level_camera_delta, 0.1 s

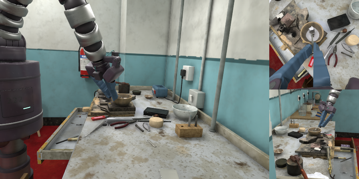R -88 206 799, 26 85 46, 88 -1 -48, 8. Camera 304, 1 20 98, 100 -5 0

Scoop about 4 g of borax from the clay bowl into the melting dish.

R500506499513500493492
